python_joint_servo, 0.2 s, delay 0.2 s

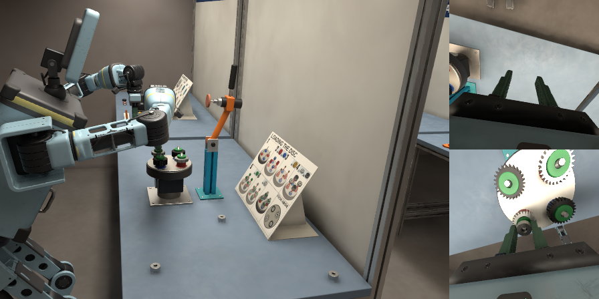R joints 126 1 -83 79 -83 98 92, 487 63 213, 0 1 -100, -23 -97 -1, 29. L joints 132 63 -82 112 -76 106 -137, 445 327 254, 0 -1 -100, 13 99 -1, 48. Torso joints 390. Base. Camera 118 -1413 719, 39 86 -32, 92 -39 6
right.servo_j([2.201, 0.024, -1.445, 1.376, -1.456, 1.714, 1.602])
right.gripper.move(0.029)
left.servo_j([2.312, 1.107, -1.439, 1.950, -1.326, 1.848, -2.385])
left.gripper.move(0.048)
torso.move(0.390)
base.move(0.000, 0.000, 0.000)

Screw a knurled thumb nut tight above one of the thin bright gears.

right.servo_j([2.217, 0.026, -1.466, 1.380, -1.442, 1.697, 2.252])
right.gripper.move(0.024)
